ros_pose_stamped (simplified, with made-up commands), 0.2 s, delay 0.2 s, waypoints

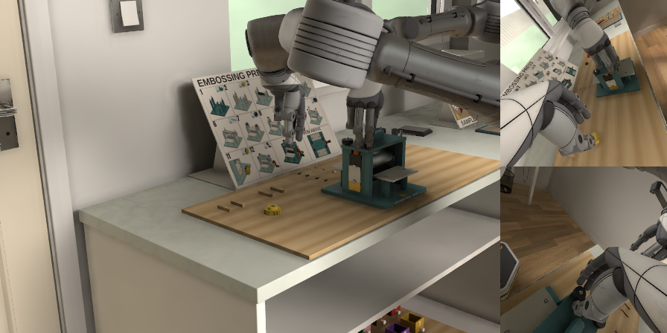R 531 77 915, 1 0 -100, -35 94 0, 27, tips 15 29 134, 26 72 135, 7 73 136, -11 45 68. L 569 284 958, 0 0 -100, -50 87 0, 29, tips 15 -28 134, 25 -73 136, 7 -73 135, -11 -44 72. Base. Camera -283 1229 1281, 69 -67 -29, -70 -71 -3
right_pose: {position: {x: 0.5312, y: 0.0774, z: 0.9146}, orientation: {x: -0.177, y: 0.984, z: -0.001, w: 0.004}}
right_gripper: {position: 0.0274}
right_thumb: {thumb_x: 0.0150, thumb_y: 0.0290, thumb_z: 0.1344}
right_index: {index_x: 0.0257, index_y: 0.0722, index_z: 0.1348}
right_middle: {middle_x: 0.0067, middle_y: 0.0729, middle_z: 0.1355}
right_ring: {ring_x: -0.0107, ring_y: 0.0447, ring_z: 0.0683}
left_pose: {position: {x: 0.5687, y: 0.2843, z: 0.9575}, orientation: {x: 0.256, y: -0.967, z: -0.001, w: 0.001}}
left_gripper: {position: 0.0286}
left_thumb: {thumb_x: 0.0148, thumb_y: -0.0280, thumb_z: 0.1345}
left_index: {index_x: 0.0254, index_y: -0.0726, index_z: 0.1357}
left_middle: {middle_x: 0.0069, middle_y: -0.0729, middle_z: 0.1354}
left_ring: {ring_x: -0.0108, ring_y: -0.0438, ring_z: 0.0716}
base: {forward: 0.0000, left: 0.0000, turn_left: 0.000}

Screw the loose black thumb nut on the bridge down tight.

right_pose: {position: {x: 0.5295, y: 0.0794, z: 0.9134}, orientation: {x: -0.401, y: 0.916, z: -0.003, w: -0.002}}
right_gripper: {position: 0.0283}
right_thumb: {thumb_x: 0.0150, thumb_y: 0.0280, thumb_z: 0.1342}
right_index: {index_x: 0.0257, index_y: 0.0732, index_z: 0.1358}
right_middle: {middle_x: 0.0067, middle_y: 0.0729, middle_z: 0.1356}
right_ring: {ring_x: -0.0107, ring_y: 0.0432, ring_z: 0.0711}
left_pose: {position: {x: 0.5678, y: 0.2853, z: 0.9575}, orientation: {x: 0.253, y: -0.967, z: -0.001, w: 0.001}}
left_gripper: {position: 0.0285}
left_thumb: {thumb_x: 0.0146, thumb_y: -0.0280, thumb_z: 0.1345}
left_middle: {middle_x: 0.0069, middle_y: -0.0730, middle_z: 0.1354}
left_ring: {ring_x: -0.0108, ring_y: -0.0438, ring_z: 0.0708}
